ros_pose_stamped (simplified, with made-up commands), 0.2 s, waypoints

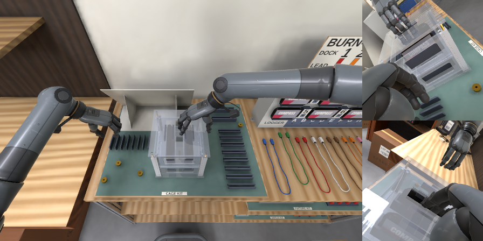R 503 -63 234, -11 1 -99, 0 100 1, 91, tips 17 -4 123, 29 103 124, 6 103 125, -18 103 121. L 505 287 210, -1 0 -100, -17 99 0, 33, tips 17 -22 124, 26 -71 124, 6 -71 124, -15 -71 121. Base. Head -1 52. Camera 126 -1 771, 62 -1 -78, -1 -100 0
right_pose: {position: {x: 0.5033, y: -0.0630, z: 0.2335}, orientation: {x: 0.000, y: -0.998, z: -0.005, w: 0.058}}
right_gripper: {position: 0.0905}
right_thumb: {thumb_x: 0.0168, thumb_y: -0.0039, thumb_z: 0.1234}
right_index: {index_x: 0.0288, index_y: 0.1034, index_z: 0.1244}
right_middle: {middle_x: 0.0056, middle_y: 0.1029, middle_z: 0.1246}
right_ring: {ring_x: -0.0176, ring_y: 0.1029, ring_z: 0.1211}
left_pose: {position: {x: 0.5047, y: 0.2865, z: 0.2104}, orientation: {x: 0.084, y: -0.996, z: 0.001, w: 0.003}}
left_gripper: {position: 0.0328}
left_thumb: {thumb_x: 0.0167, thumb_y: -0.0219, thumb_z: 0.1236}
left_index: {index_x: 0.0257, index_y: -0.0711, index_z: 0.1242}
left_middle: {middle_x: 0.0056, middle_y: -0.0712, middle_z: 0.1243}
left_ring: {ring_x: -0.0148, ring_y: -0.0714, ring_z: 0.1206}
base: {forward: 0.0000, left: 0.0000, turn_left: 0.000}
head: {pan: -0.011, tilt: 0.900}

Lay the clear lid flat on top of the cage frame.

right_pose: {position: {x: 0.5024, y: -0.0621, z: 0.2220}, orientation: {x: 0.001, y: -0.998, z: -0.010, w: 0.058}}
right_gripper: {position: 0.0762}
right_thumb: {thumb_x: 0.0185, thumb_y: 0.0342, thumb_z: 0.1217}
right_index: {index_x: 0.0278, index_y: 0.0848, index_z: 0.1282}
right_middle: {middle_x: 0.0056, middle_y: 0.0925, middle_z: 0.1253}
right_ring: {ring_x: -0.0176, ring_y: 0.0965, ring_z: 0.1219}
left_pose: {position: {x: 0.5044, y: 0.2865, z: 0.2105}, orientation: {x: 0.080, y: -0.997, z: 0.001, w: 0.003}}
left_gripper: {position: 0.0335}
left_thumb: {thumb_x: 0.0167, thumb_y: -0.0220, thumb_z: 0.1236}
left_index: {index_x: 0.0260, index_y: -0.0698, index_z: 0.1242}
left_middle: {middle_x: 0.0056, middle_y: -0.0703, middle_z: 0.1244}
left_ring: {ring_x: -0.0150, ring_y: -0.0714, ring_z: 0.1206}
head: {pan: -0.004, tilt: 0.896}
